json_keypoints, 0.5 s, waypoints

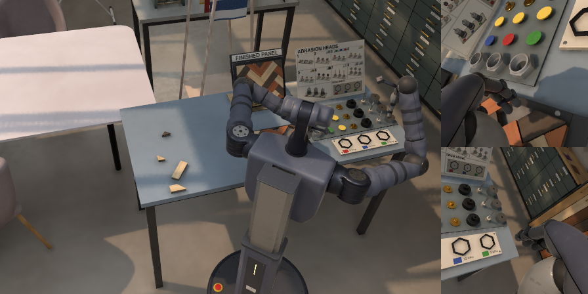R 571 -255 361, 0 0 -100, 100 0 0, 96, tips 15 -12 123, 21 106 124, 4 106 125, -13 107 122, -28 104 102. L 512 53 58, -1 0 -100, -100 -7 1, 48, tips 15 -16 124, 24 -79 126, 6 -78 125, -10 -41 65, -21 -39 59. Base. Camera -1034 -210 1530, 63 29 -72, 47 -88 5
{"right": {"points": [571.4, -254.9, 480.9, 513.3, -254.9, 360.9, 629.3, -255.0, 360.9], "thumb": [15.0, -12.0, 123.1], "index": [21.1, 105.7, 124.2], "middle": [4.0, 106.2, 125.3], "ring": [-12.5, 106.7, 121.6], "little": [-28.1, 104.4, 102.2]}, "left": {"points": [513.0, 53.6, 177.7, 478.4, 50.8, 57.9, 545.9, 55.7, 57.5], "thumb": [15.1, -15.6, 124.3], "index": [23.7, -79.0, 125.6], "middle": [6.4, -77.6, 125.4], "ring": [-9.6, -41.0, 65.3], "little": [-21.4, -39.2, 59.5]}, "base": [0.0, 0.0, 0.000]}

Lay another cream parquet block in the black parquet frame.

{"right": {"points": [572.0, -253.8, 480.7, 513.9, -253.8, 360.8, 629.9, -253.9, 360.7], "thumb": [14.9, -11.9, 123.1]}, "left": {"points": [456.1, 133.7, 180.0, 427.8, 115.2, 59.9, 484.6, 153.2, 60.1], "thumb": [15.0, -15.8, 124.3], "index": [23.7, -78.6, 125.6], "middle": [6.3, -78.4, 125.4], "ring": [-9.6, -40.2, 66.0], "little": [-21.3, -39.2, 59.9]}}
